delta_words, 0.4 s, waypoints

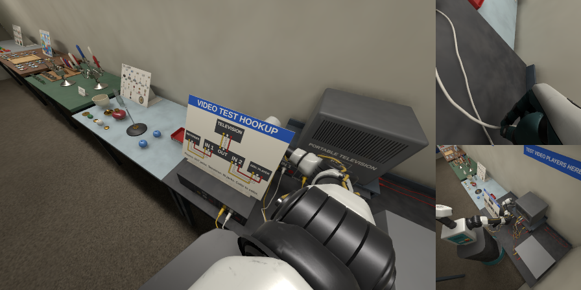R 227 610 641, 27 94 21, -59 -1 81, 0, tips 13 42 124, 17 52 126, 6 45 65, -10 42 58, -22 41 53. Base. Head -38 45. Camera 669, 1 73 69, 100 -1 0

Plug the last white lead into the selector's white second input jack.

R right 4 up 34 away 4 tipnear 4 cw 2 tipleft 2t503508497i501490497m500499500r500500500l500500500 B500500500
